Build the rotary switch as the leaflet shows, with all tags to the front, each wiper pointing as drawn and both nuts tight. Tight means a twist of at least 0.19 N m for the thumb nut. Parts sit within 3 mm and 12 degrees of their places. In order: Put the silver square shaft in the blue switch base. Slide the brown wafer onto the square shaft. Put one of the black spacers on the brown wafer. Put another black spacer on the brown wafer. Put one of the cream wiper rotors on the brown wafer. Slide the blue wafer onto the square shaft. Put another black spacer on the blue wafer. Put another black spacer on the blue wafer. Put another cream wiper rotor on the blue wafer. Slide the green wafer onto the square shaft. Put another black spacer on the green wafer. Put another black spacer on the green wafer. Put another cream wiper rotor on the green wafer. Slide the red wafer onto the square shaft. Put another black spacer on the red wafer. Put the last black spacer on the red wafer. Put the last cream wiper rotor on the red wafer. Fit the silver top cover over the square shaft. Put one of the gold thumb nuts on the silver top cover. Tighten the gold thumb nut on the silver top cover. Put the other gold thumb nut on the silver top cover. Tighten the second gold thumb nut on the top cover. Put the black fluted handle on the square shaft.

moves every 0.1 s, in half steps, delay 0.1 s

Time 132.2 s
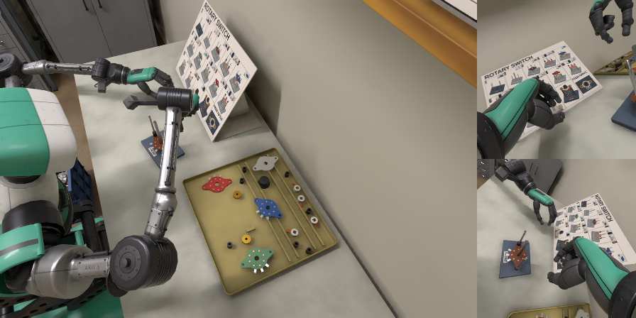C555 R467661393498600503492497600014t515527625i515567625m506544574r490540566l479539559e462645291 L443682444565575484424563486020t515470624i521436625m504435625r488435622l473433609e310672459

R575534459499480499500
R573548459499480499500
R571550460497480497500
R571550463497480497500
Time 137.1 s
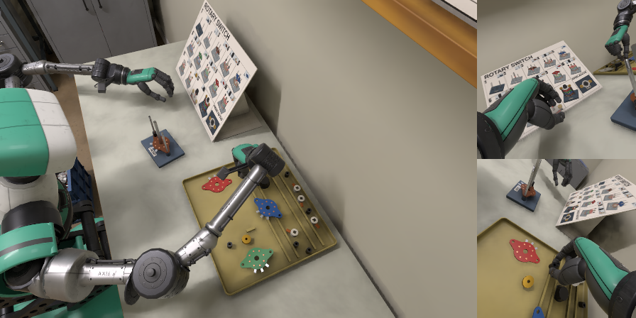C555 R507686370500600500463500593001t516537624i516560625m506545563r490541556l478541551e466661290 L443683444564575484423563486020t515470624i521436625m504435625r488435622l473433609e310672459

R443434523500516500500r500502500
R434442523500518500500
R434452523500520500500e490472476
R433458527500520500500e488470483
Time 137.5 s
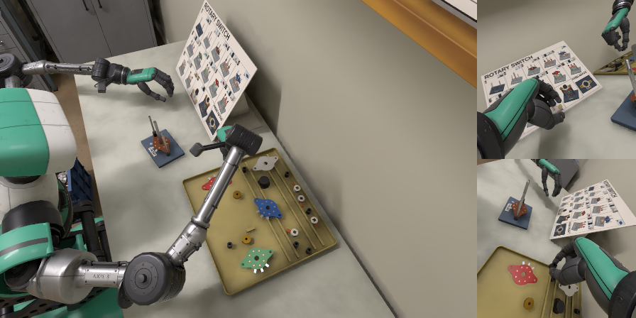C555 R496673375500600500475500597001t516537624i516560625m506545562r490543556l478542551e465656287 L443683444564575484424563486020t515470624i521436625m504435625r488435622l473433609e310672459

R429458529501520501500e490472488
R424458530501520501500e490472493 Le500504500
R419466530500522500500e489470497
R419474530500522500500e489472500
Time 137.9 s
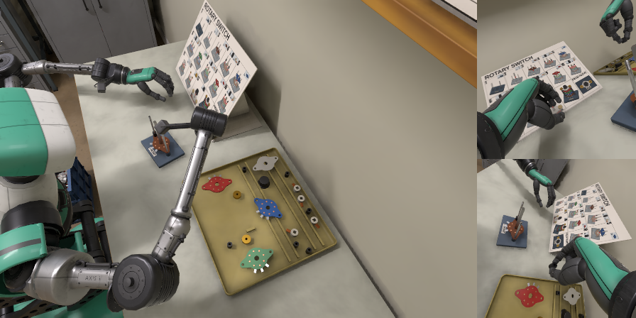C555 R480664381500600500489500599001t516537624i516560625m506545562r490543556l478542551e463650284 L443683444564575484423563486020t515470624i521436625m504435625r488435622l473433609e310672459

R417474532501520501500e487468502
R417482529501522501500
R417490529500526500500
R426500526500526500500
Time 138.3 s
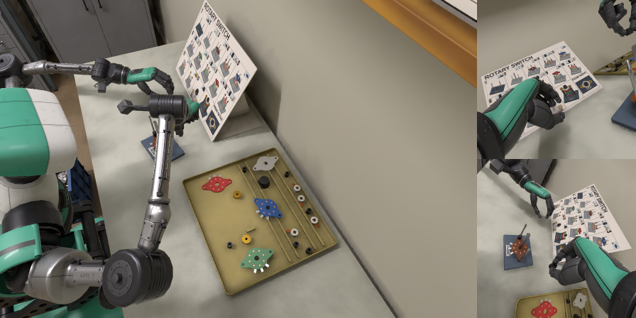C555 R463660387500600500506500600001t516537624i516560625m506545562r490543556l478542551e460643285 L443683444564575484424563486020t515470624i521436625m504435625r488435622l473433609e310673459

R437502526501522501500
R452504518501516501500
R465508514
R478512509500502500500
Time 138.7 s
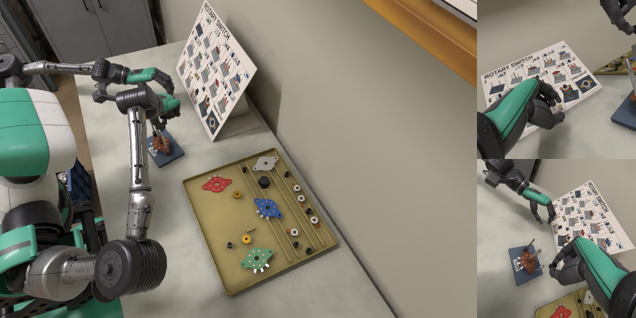C555 R451661392500600500520500598001t516537624i516560625m506545562r490543556l478542551e458638287 L443683444564575484423563486020t515470624i521436625m504435625r488435622l473433609e310673459

R490514504e496494502
R499514501e497498497
R501512499
R500510500
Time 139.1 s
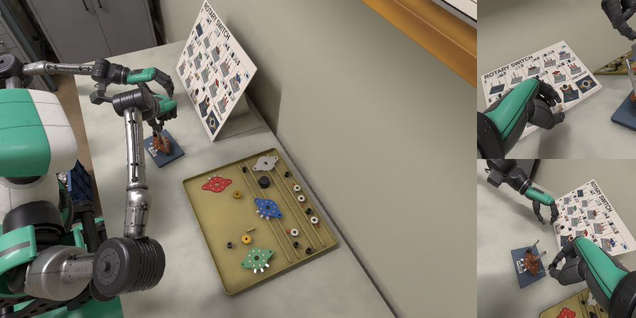C555 R449664393500600500520500598001t516537624i516560625m506545562r490543556l478542551e457637288 L443683444564575484423563486020t515470624i521436625m504435625r488435622l473433609e310673459

R500508500
R500506500
R500504500
R500504500
